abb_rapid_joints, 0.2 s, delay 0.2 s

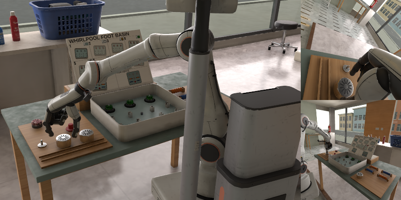R joints -43 9 110 25 34 -59, 438 466 54, 2 3 -100, 36 93 4, 45, tips 22 21 177, 22 112 178, 9 62 105, -14 57 94, -30 55 85. Torso joints 347. Base. Camera -795 582 754, 84 -34 -42, -36 -93 2
MoveAbsJ [-43.2,8.9,109.7,25.1,33.8,-59.4], vmax, fine, tool0;
g_MoveTo 44.9;
Set_thumb [21.7,20.9,176.8];
Set_index [21.7,112.3,178.0];
Set_middle [8.9,61.9,105.5];
Set_ring [-13.8,56.8,94.2];
Set_little [-30.4,55.3,84.8];
Set_torso [347.0];
Set_base [0.0,0.0,0.0];

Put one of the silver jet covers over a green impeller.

MoveAbsJ [-43.3,10.0,110.9,28.0,31.7,-61.5], vmax, fine, tool0;
g_MoveTo 44.8;
Set_thumb [21.7,21.1,176.8];
Set_index [21.8,112.4,178.0];
Set_middle [8.2,61.9,105.7];
Set_ring [-13.8,56.8,94.3];
Set_little [-30.0,55.4,85.1];
